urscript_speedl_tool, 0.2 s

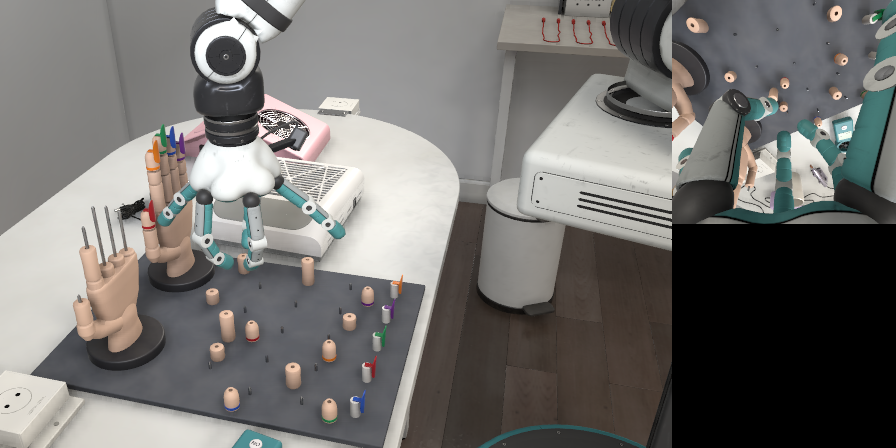R -118 449 721, 0 100 0, -16 0 -99, 33, tips 0 -24 146, 113 -36 129, 15 20 146, -14 20 147, -112 -37 129. Camera 598, 0 50 87, 100 1 0

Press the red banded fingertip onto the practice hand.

speedl(in_tool([0.011, -0.004, 0.110, 0.00, 0.00, -0.71]), a=5)
rq_move(202)
set_thumb([0.000, 0.000, 0.000])
set_index([0.000, 0.000, 0.000])
set_middle([0.000, 0.000, 0.000])
set_ring([0.000, 0.000, 0.000])
set_little([0.000, 0.000, 0.000])
